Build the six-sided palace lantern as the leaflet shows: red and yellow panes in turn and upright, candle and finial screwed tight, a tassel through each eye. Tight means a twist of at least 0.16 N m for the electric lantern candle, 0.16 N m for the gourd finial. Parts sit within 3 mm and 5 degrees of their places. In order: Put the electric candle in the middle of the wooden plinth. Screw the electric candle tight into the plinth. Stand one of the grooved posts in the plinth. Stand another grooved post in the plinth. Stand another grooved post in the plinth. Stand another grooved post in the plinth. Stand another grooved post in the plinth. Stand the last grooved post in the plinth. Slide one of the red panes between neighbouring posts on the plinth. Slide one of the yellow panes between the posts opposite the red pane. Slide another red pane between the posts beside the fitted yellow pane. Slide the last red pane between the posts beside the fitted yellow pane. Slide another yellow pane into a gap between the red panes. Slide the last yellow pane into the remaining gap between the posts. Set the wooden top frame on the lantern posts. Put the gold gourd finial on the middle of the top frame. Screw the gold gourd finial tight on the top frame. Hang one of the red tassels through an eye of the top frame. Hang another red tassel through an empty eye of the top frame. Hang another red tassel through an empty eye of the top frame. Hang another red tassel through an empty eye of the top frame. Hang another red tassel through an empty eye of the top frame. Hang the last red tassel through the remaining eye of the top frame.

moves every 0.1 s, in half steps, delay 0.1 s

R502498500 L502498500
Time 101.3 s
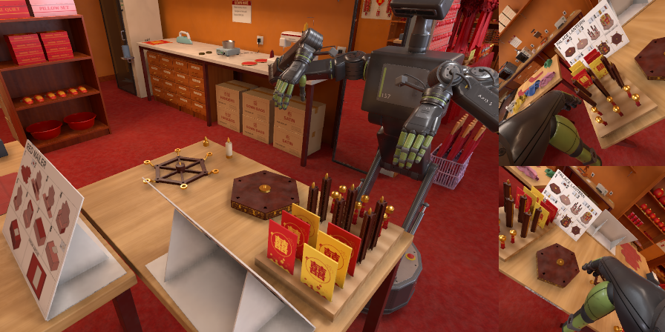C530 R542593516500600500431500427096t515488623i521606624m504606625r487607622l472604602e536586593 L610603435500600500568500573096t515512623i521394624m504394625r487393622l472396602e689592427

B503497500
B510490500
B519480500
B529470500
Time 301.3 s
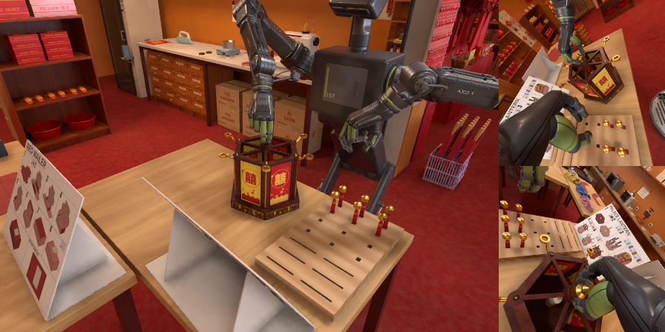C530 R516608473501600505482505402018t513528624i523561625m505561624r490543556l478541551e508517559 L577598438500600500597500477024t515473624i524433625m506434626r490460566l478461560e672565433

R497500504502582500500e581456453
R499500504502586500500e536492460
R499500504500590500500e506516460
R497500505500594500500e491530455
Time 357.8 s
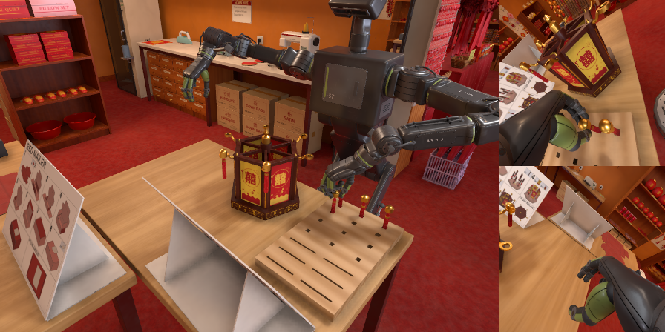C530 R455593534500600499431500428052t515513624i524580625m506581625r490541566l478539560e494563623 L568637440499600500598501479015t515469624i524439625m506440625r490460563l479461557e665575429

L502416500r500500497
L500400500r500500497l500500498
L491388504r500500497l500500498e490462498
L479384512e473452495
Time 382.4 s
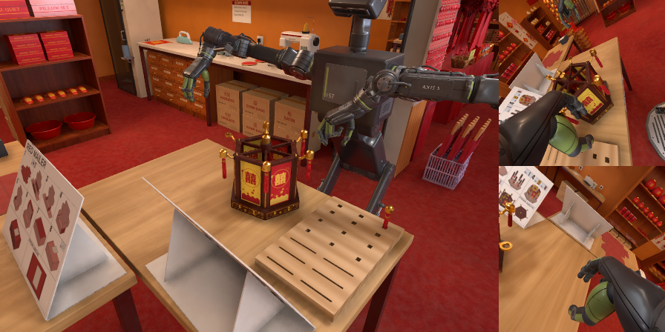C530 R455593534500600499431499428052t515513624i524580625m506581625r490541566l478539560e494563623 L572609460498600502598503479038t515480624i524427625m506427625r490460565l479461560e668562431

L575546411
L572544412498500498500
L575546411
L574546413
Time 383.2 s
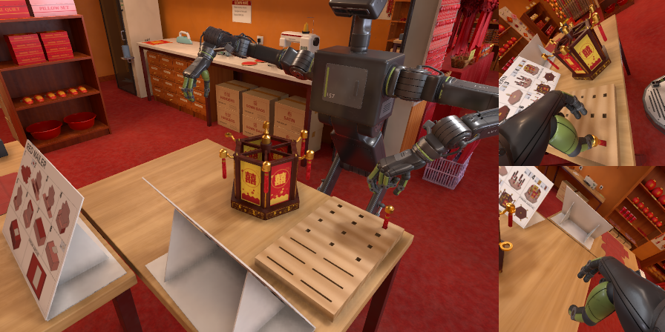C530 R455593534500600499431499428052t515513624i524580625m506581625r490541566l478539560e494563623 L600628426498600501598502479038t515480624i524427625m506427625r490460566l479461560e692574445

L516554483
L505542495
L502524500498500500500
hold
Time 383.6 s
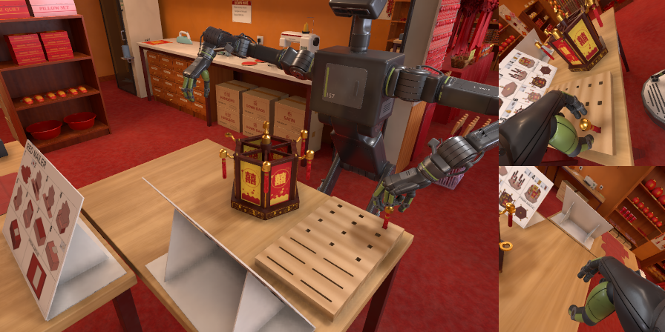C530 R455593534500600499431499428052t515513624i524580625m506581625r490541566l478539560e494563623 L603639423499600501598501479038t515480624i524427625m506427625r490460566l479461560e692575445

hold
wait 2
L500498502
L498498502
hold
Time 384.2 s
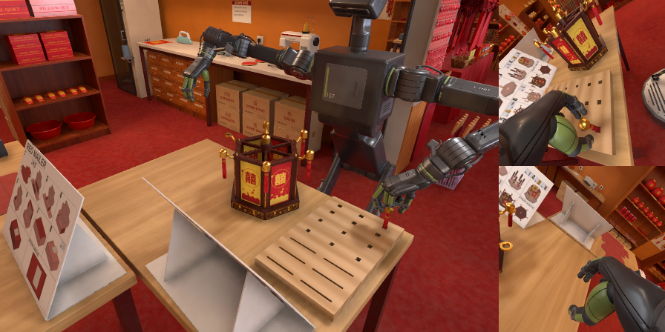C530 R455593534500600499431499428052t515513624i524580625m506581625r490541566l478539560e494563623 L603639423499600500598501479038t515480624i524427625m506427625r490460566l479461560e692575445

L500496502
hold
hold
L502500500t500495500i500506500m500505500
Lt500489500i500512500m500511500
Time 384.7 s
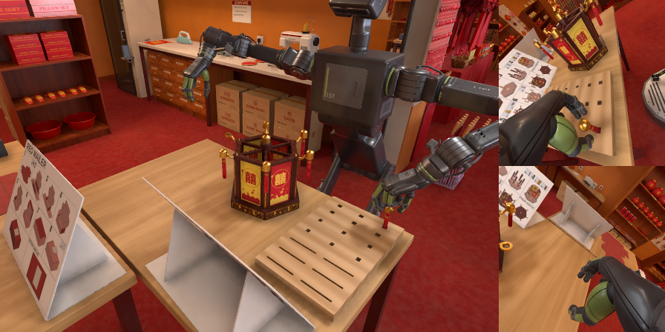C530 R455593534500600499431499428052t515513624i524580625m506581625r490541566l478539560e494563623 L603639423499600500598501479038t515480624i524427625m506427625r490460566l479461560e692575445

Lt500489500i500512500m500511500
Lt500490500i500506500m500510500
Lt500497500i500505500m500504500
Lt500498499i499503499m500501499
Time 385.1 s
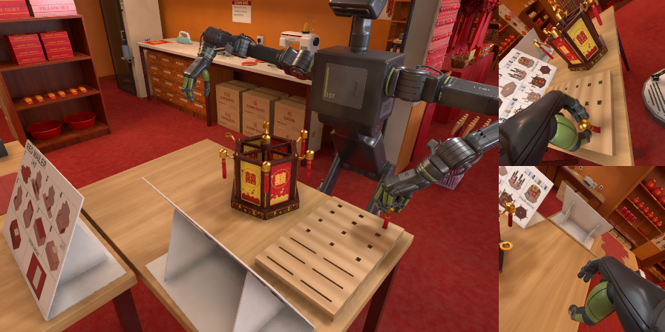C530 R455593534500600499431499428052t515513624i524580625m506581625r490541566l478539560e494563623 L603639423499600500598501479017t515470625i524438626m506438626r490460566l479461560e692575445

L500498500t501490497i499506498m500504498r500499498l500500498
L500490500t502483494i498507497m500506497r500500497l501500497
L500466500r500500497
L502442500t501484495i498509497m500508497r500500497l501499497
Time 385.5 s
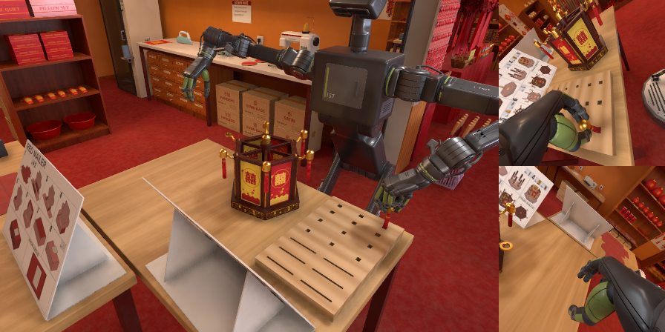C530 R455593534500600499431499428052t515513624i524580625m506581625r490541566l478539560e494563623 L603638422499600500598501479015t515469624i524439625m506438625r490460563l479461557e692575445

L502424502498500500500r500500497
L497414504r500500497l500500498
L482416511r500500497l500500498
L461424521t502483494i499510497m499509496l500500498
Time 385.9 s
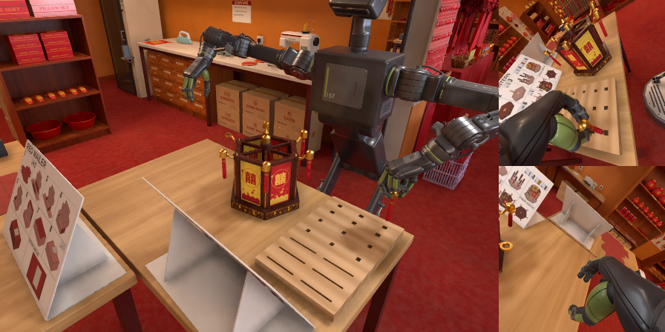C530 R455593534500600499431499428052t515513624i524580625m506581625r490541566l478539560e494563623 L602622423499600499598501479015t515469624i524439625m507438625r490460560l479460555e692574445

L438428535t502482494m499510496r500499498l500499498
L422430546r500499498l500499498e445466460
L412428552502500500500e433454456
L412428552e429450459
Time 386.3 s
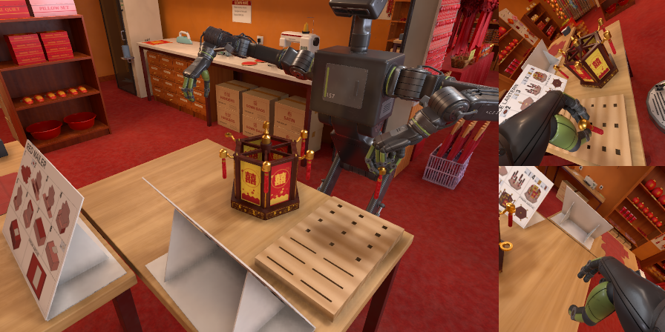C530 R455593534500600499431499428052t515513624i524580625m506581625r490541566l478539560e494563623 L588606431499600500598501478014t515468624i525440625m506438625r491459557l479459552e681567437

L414430552r499499499l500499499
L415428550
L417430551
L415430550r500498499e411440486
